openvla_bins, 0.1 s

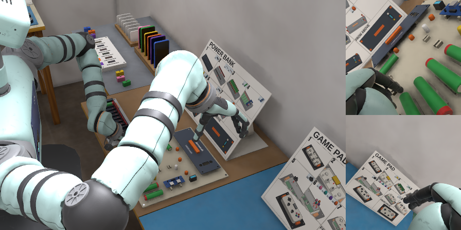R 98 42 861, -2 77 63, 97 -14 20, 81, tips 13 -10 103, 18 89 104, 3 89 105. L -152 141 1473, -2 77 63, -90 26 -35, 52, tips 13 5 105, 13 -83 106, 5 -37 62. Base. Camera 1064, 2 -77 -63

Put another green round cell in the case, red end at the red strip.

128 128 128 128 128 128 255 128 128 128 128 128 128 128 128 128 128 128 128 128 128 128 145 128 126 128 128 130 128 128 128 128 128 128 128
